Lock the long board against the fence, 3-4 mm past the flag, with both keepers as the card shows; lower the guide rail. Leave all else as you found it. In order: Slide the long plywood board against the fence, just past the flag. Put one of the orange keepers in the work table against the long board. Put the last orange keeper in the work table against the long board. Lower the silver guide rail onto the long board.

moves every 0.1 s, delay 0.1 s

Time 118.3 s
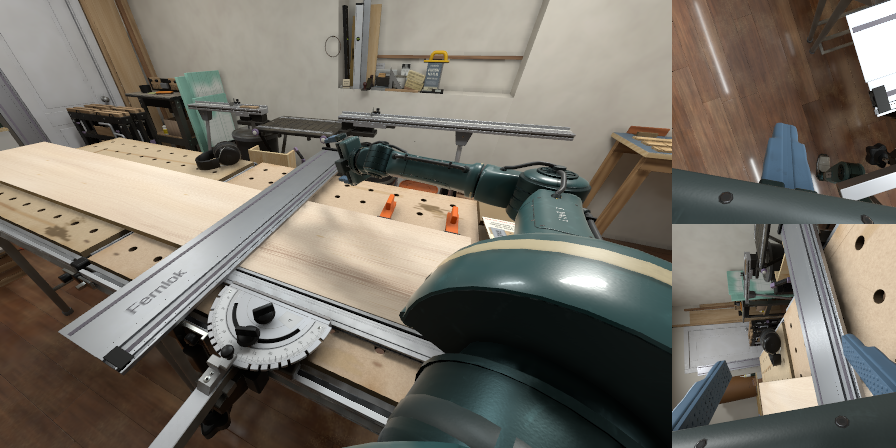C535 R501570431454531583535593485109e583550336 L394572266478595522582505557000e383523182 E455535

hold
hold
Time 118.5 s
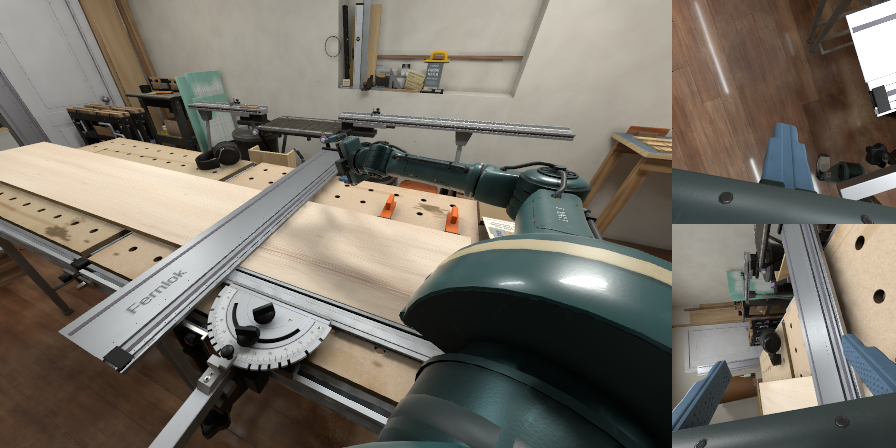C535 R501570431454531583535593485109e583550336 L394572266478595522582505557000e383523182 E455535

done
